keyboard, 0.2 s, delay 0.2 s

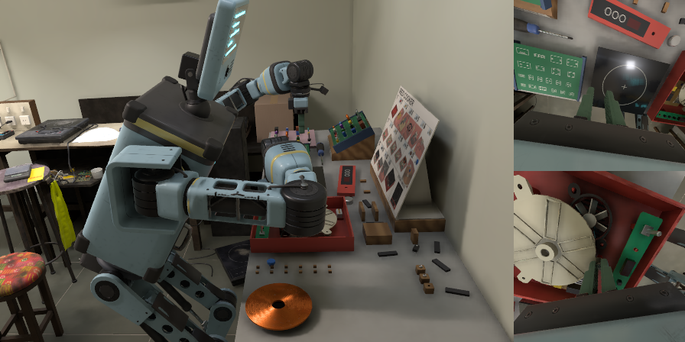R 24 619 1099, 1 100 0, -89 1 -45, 8. L 128 477 1473, 0 100 0, -9 0 -100, 21. Base. Camera 673, -3 39 92, 100 7 0

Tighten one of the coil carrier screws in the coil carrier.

R> q1 z15
